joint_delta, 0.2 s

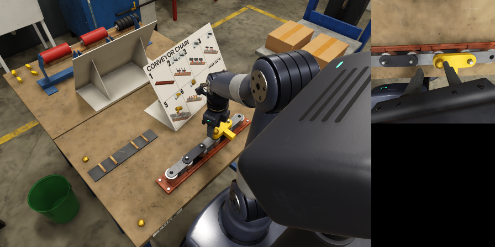R joints 29 13 113 0 54 -43, 331 -150 118, 0 0 -100, 24 -97 0, 46. Torso joints 505. Base. Camera -18 335 858, 46 -45 -77, -70 -71 0

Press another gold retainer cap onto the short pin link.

R422466541500495586500 B500500500
